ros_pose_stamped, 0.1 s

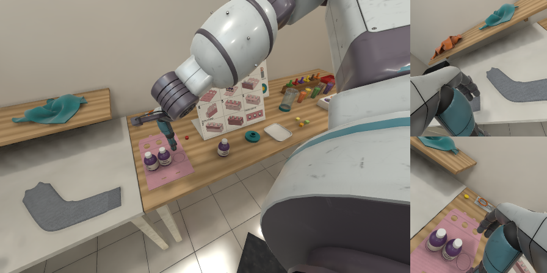R 567 -274 178, 0 0 -100, 92 -38 0, 84, tips 21 6 153, 30 110 155, 6 110 155. L 599 254 195, 0 0 -100, -100 0 0, 84, tips 21 -6 154, 30 -110 154, 6 -110 154. Base. Head -49 45. Camera 202 -61 573, 47 -54 -70, -76 -65 0
right_pose: {position: {x: 0.5667, y: -0.2738, z: 0.1781}, orientation: {x: 0.831, y: 0.556, z: -0.002, w: 0.002}}
right_gripper: {position: 0.0840}
right_thumb: {thumb_x: 0.0214, thumb_y: 0.0056, thumb_z: 0.1533}
right_index: {index_x: 0.0301, index_y: 0.1098, index_z: 0.1547}
right_middle: {middle_x: 0.0059, middle_y: 0.1102, middle_z: 0.1545}
left_pose: {position: {x: 0.5994, y: 0.2539, z: 0.1951}, orientation: {x: -0.706, y: 0.708, z: 0.000, w: 0.001}}
left_gripper: {position: 0.0843}
left_thumb: {thumb_x: 0.0214, thumb_y: -0.0057, thumb_z: 0.1538}
left_index: {index_x: 0.0297, index_y: -0.1104, index_z: 0.1544}
left_middle: {middle_x: 0.0059, middle_y: -0.1105, middle_z: 0.1544}
base: {forward: 0.0000, left: 0.0000, turn_left: 0.000}
head: {pan: -0.859, tilt: 0.778}

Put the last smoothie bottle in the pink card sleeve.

right_pose: {position: {x: 0.5663, y: -0.2743, z: 0.1782}, orientation: {x: 0.831, y: 0.556, z: -0.001, w: 0.001}}
right_gripper: {position: 0.0846}
right_thumb: {thumb_x: 0.0214, thumb_y: 0.0057, thumb_z: 0.1533}
right_index: {index_x: 0.0301, index_y: 0.1100, index_z: 0.1547}
right_middle: {middle_x: 0.0060, middle_y: 0.1104, middle_z: 0.1546}
left_pose: {position: {x: 0.5989, y: 0.2535, z: 0.1956}, orientation: {x: -0.706, y: 0.708, z: 0.000, w: 0.001}}
left_gripper: {position: 0.0845}
left_thumb: {thumb_x: 0.0216, thumb_y: -0.0053, thumb_z: 0.1538}
left_index: {index_x: 0.0297, index_y: -0.1100, index_z: 0.1547}
left_middle: {middle_x: 0.0059, middle_y: -0.1107, middle_z: 0.1544}
base: {forward: -0.0128, left: -0.0236, turn_left: 0.007}
